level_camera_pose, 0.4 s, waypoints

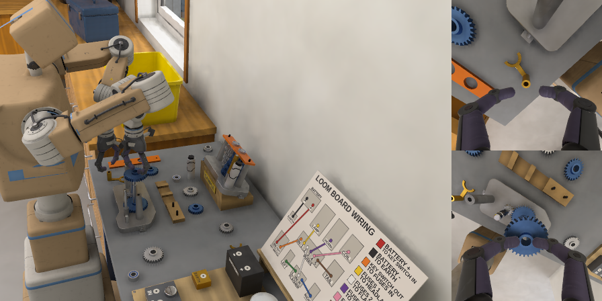R -251 829 1214, 1 100 -1, 78 -1 -63, 19, tips 0 -19 131, 0 17 131. L -394 942 1401, 1 100 -1, -40 0 -92, 37, tips 0 27 130, 0 -26 131. Base. Camera 1865, 3 51 86, 100 -7 0
R437707554501600499578499437019t500500500i500500500 L401736600501600499460500408037t500500500i500500500 B500500500

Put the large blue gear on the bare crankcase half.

R435710555500600500578500437005t500516490i500476484 L401740601500600500461500408037i500499500
